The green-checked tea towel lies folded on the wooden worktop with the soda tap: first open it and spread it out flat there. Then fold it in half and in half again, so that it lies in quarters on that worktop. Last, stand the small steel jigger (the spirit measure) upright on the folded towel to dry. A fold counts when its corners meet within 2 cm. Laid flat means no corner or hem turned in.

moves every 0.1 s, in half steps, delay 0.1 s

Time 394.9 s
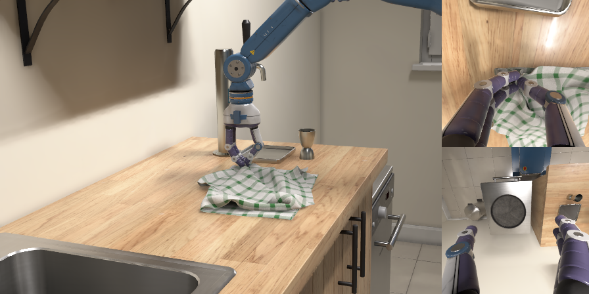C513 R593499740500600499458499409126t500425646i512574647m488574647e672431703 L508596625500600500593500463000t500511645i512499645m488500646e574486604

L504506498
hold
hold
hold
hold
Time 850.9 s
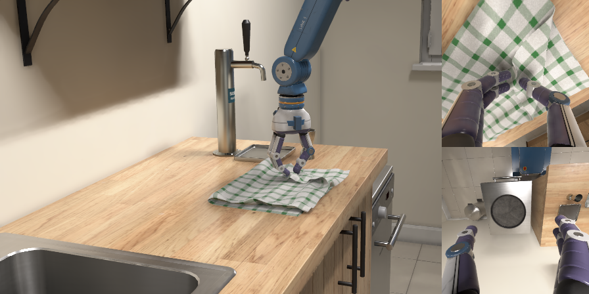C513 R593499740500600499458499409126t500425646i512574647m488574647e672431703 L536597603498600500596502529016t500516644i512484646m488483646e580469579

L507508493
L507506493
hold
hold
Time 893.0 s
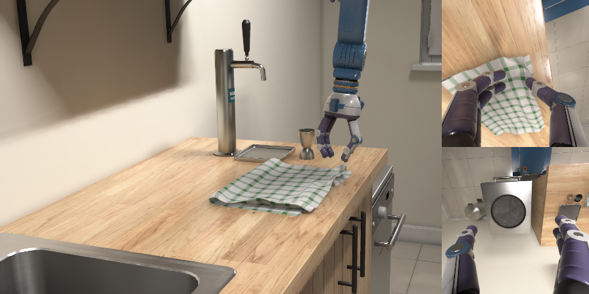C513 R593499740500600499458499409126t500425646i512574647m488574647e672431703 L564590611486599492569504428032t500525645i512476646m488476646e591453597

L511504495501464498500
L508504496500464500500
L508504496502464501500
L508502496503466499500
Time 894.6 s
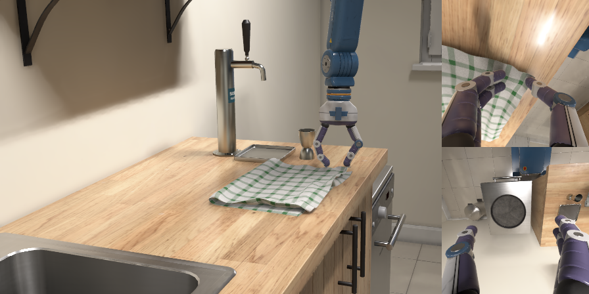C513 R593499740500600499458499409126t500425646i512574647m488574647e672431703 L566596615496599489598502482032t500525645i512476646m488476646e589459609

L512514489500500500500
L509514490
L509512490499500502500
L511512488499500502500
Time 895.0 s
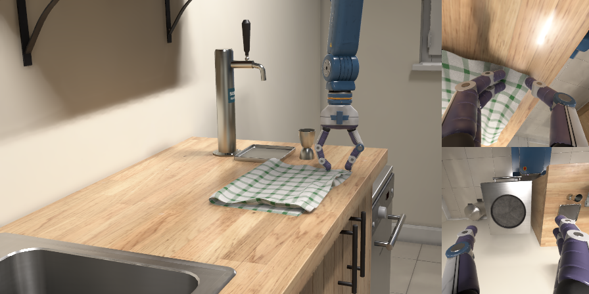C513 R593499740500600499458499409126t500425646i512574647m488574647e672431703 L567599616496599489598502483032t500525645i512476646m488476646e588461611

L511510488
L509510487
Li500500501
hold
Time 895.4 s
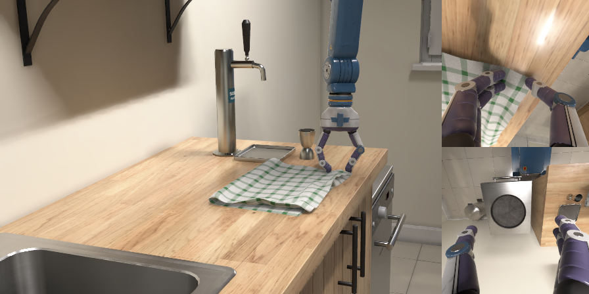C513 R593499740500600499458499409126t500425646i512574647m488574647e672431703 L567600616496599488598502483032t500525645i512476646m488476646e588462613

hold
L510510485499500504500
L513512485
L514512486499502504500
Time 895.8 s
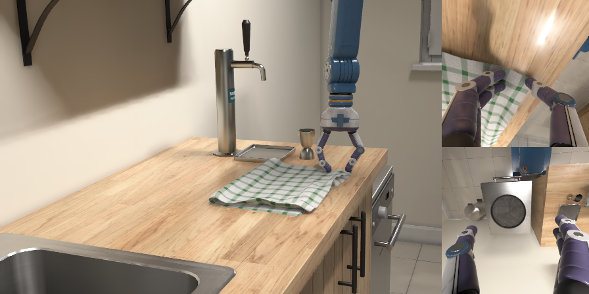C513 R593499740500600499458499409126t500425646i512574647m488574647e672431703 L567600616495599489598503483032t500525645i512476646m488476646e588462613

Lm500500501
hold
Li500500501
hold
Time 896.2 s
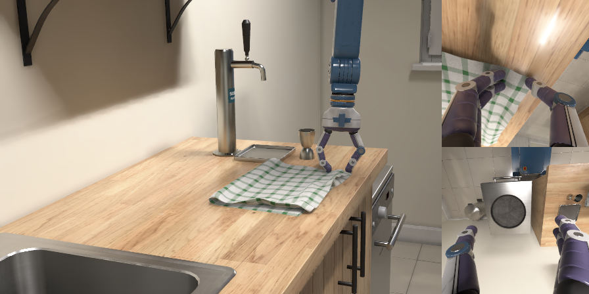C513 R594499740500600499458499409126t500425646i512574647m488574647e672431703 L567600616493599489598505482032t500525645i512476646m488476647e589462614

L513512485500500500500i500500502
hold
Lt500492500
Lt500491500
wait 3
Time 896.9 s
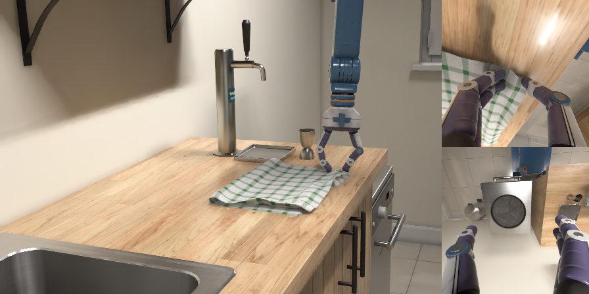C513 R594499740500600499458499409126t500425646i512574647m488574647e672431703 L567600616493599489598505483024t500517645i512477647m488476647e589462614

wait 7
L513512485
hold
L513510485
hold
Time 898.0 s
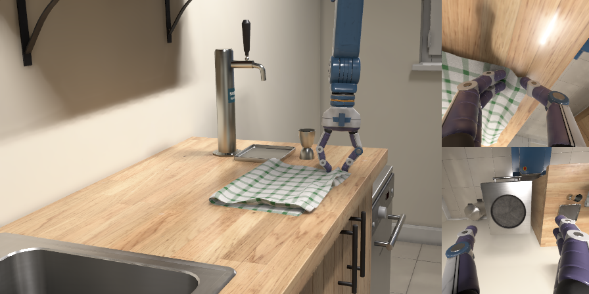C513 R594499740500600499458499409126t500425646i512574647m488574647e672431703 L567600616493599489598505483023t500516645i512477647m488476647e589461614

L513506485
L511502483
L510498485
L507492486
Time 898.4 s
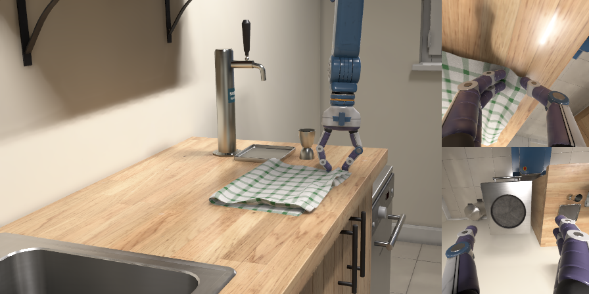C513 R593499740500600499458499409126t500425646i512574647m488574647e672431703 L567599616493599489598505482023t500516645i512476648m488476647e589461613

L503486485
L498480484502500501500
L494476484503500502500
L488472482503500502500
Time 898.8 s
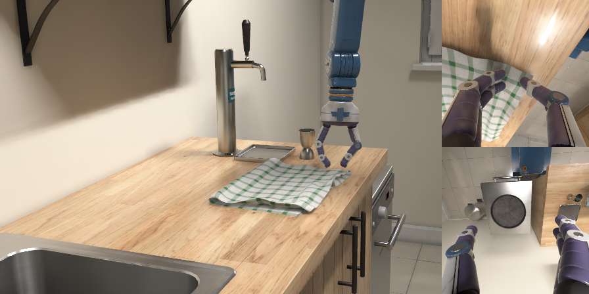C513 R593499740500600499458499409126t500425646i512574647m488574647e672431703 L566596616493599489598505482023t500516645i512476648m488476647e590458611

L485474480504500501500
L486480481504500501500
L496490485
hold
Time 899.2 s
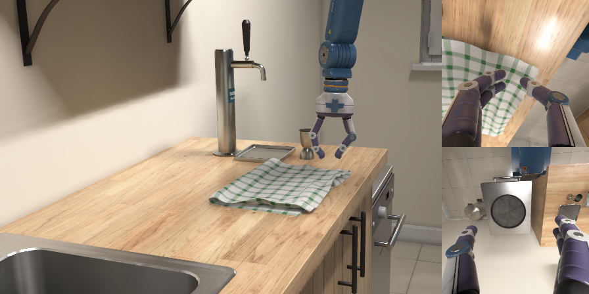C513 R593499740500600499458499409126t500425646i512574647m488574647e672431703 L562590615493600493598505483023t500516645i512476648m488476647e591454601

hold
hold
hold
hold
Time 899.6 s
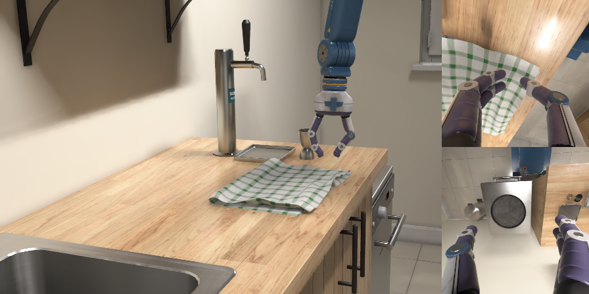C513 R593499740500600499458499409126t500425646i512574647m488574647e672431703 L562589615493600493598505482023t500516645i512476648m488476647e591454600

L506502484499510502500t500515500i500494498m500494499
L507504483498520503500t500523500i500486498m500486499
L509504480498530503500
L510506478498536503500m500491500
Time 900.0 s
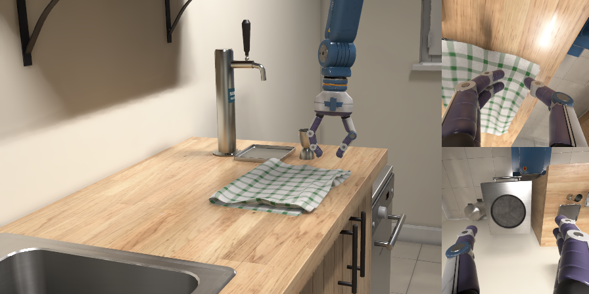C513 R593499740500600499458499409126t500425646i512574647m488574647e672431703 L561589614492599493597506476039t500527646i512471647m488471647e591454600

L508506477497536505500i500496500
L510508478497538505500
L512508479498538506500
L512508479498538506500
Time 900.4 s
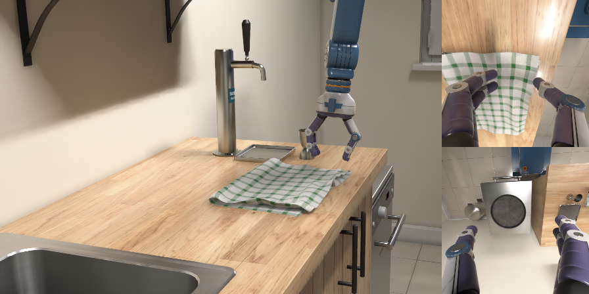C513 R593499740500600499458499409126t500425646i512574647m488574647e672431703 L561590612488599494587507451059t500539645i512462646m488462647e590454595

L512506479497538505500
L512506482497538505500
L512506482497538505500
L511506481497538505500
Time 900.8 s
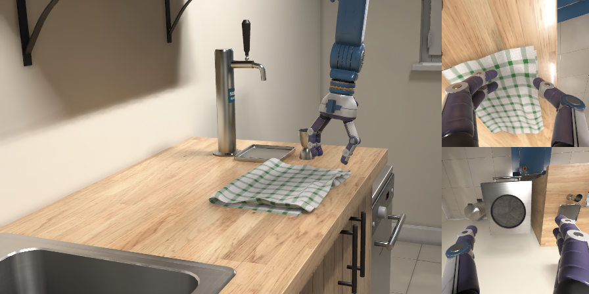C513 R593499740500600499458499409126t500425646i512574647m488574647e672431703 L561590610483598497569510428060t500539645i512462646m488462647e588455587

L508506481495538504500
L510506482495538504500
L508504481495536504500
L507504483497536505500
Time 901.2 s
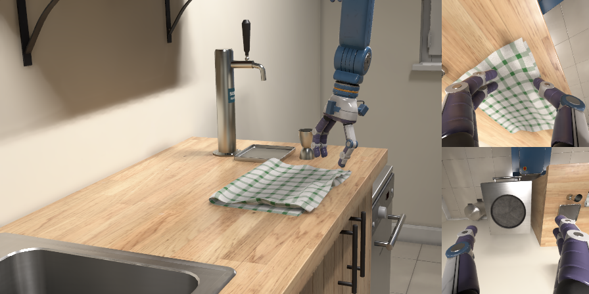C513 R593499740500600499458499409126t500425646i512574647m488574647e672431703 L561591607479598500546510412060t500539645i512462646m488462647e587457577

L504502483498538503500
L505502482498536503500
L505502482495530504500
L507502483496526502500
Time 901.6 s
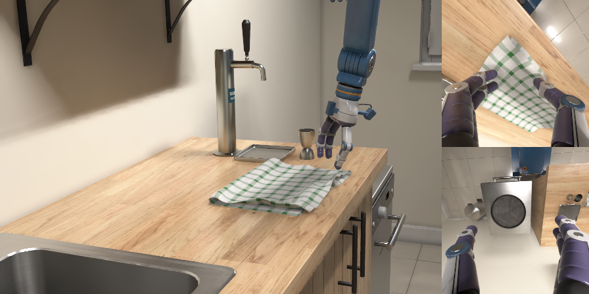C513 R593499740500600499458499409126t500425646i512574647m488574647e672431703 L561591605477597505520510403060t500539645i512462646m488462647e587462564

hold
L505500489499504502500
hold
hold
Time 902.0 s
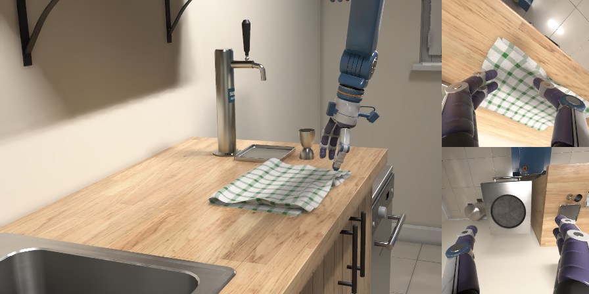C513 R593499740500600499458499409126t500425646i512574647m488574647e672431703 L561591604476597507508509401060t500539645i512462646m488462647e588464558

L497498469494506494500
L489496449493516488500
L482496430494522484500
L478496418492528480500
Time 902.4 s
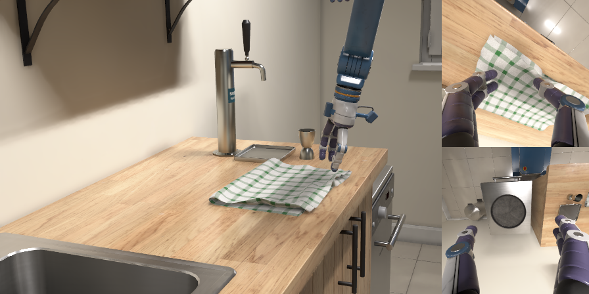C513 R593499740500600499458499409126t500425646i512574647m488574647e672431703 L559591600480598505502506400060t500539645i512462646m488462647e590469549

L477494412490530479500
L478490415490530479500
L481490417490530479500
L482492416491528482500
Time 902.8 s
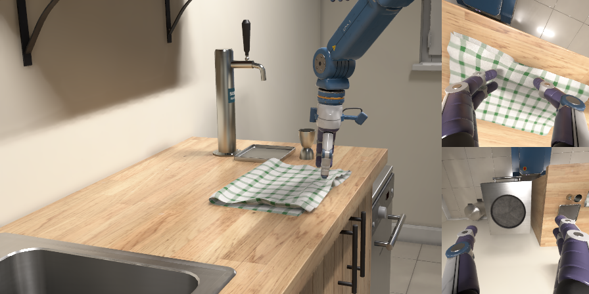C513 R593499739500600499458499409126t500425646i512574647m488574647e672431703 L552591586494600503482502402060t500539645i512462646m488462647e598481531

L485494411493526486500
L491496407495524487500
L494496409496522488500
L495496410495522489500
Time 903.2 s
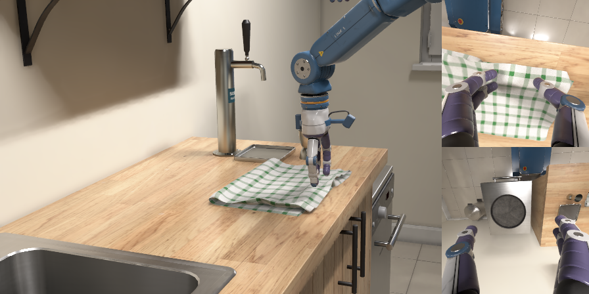C513 R593499740500600499458499409126t500425646i512574647m488574647e672431703 L546592570505600499463501407060t500539645i512462646m488462647e600487527

L496496413495522489500
L497496416497522491500
L497494426496520492500
L503494439497514493500
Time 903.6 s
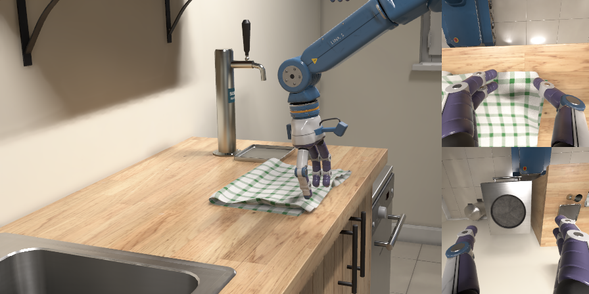C513 R593499740500600499458499409126t500425646i512574647m488574647e672431703 L542593555512599496449503414060t500539645i512462646m488462647e601490525

L508492460498508496500
hold
hold
hold
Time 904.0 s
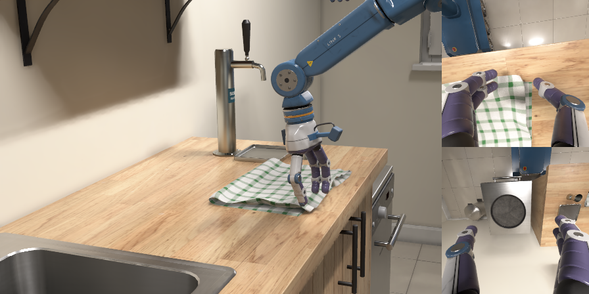C513 R593499740500600499458499409126t500425646i512574647m488574647e672431703 L539593547515599494443504418060t500539645i512462646m488462647e599490527

L519490489
L517490490t500495500i500505500m500505500
L504490493502502501500t500494500
L491490499504506505500t500496500m500504500
